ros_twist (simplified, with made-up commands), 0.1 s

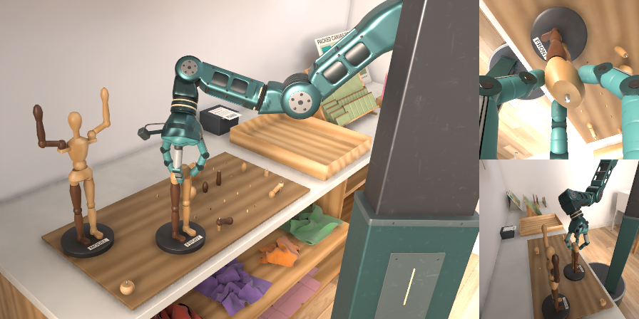R 101 489 216, 4 -1 -100, 98 -19 4, 37, tips 0 -24 151, 27 16 152, -22 13 151. Base. Camera -921 451 785, 88 -9 -46, -7 -100 6

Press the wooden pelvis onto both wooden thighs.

twist: {linear: {x: 0.000, y: -0.001, z: 0.015}, angular: {x: 0.00, y: 0.00, z: 0.00}}
gripper: {position: 0.038}
thumb: {thumb_x: 0.000, thumb_y: -0.017, thumb_z: 0.005}
index: {index_x: 0.041, index_y: 0.020, index_z: 0.010}
middle: {middle_x: -0.030, middle_y: 0.000, middle_z: 0.005}
cmd_vel: {linear: {x: 0.000, y: 0.000}, angular: {z: 0.00}}
